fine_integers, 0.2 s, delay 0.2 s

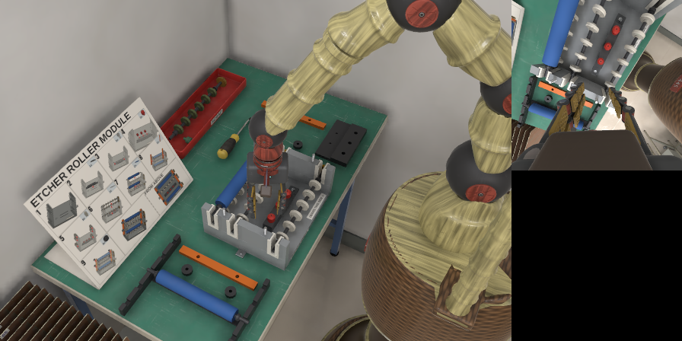R 449 110 162, 0 -1 -100, -88 -47 1, 52. Base. Camera 95 818 1232, 31 -57 -76, -88 -48 0
44877,10982,16208,26885,-16079,71,5187,0,0,0

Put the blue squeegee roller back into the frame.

47116,17362,16155,29017,-11982,-21,5556,-16,4,3
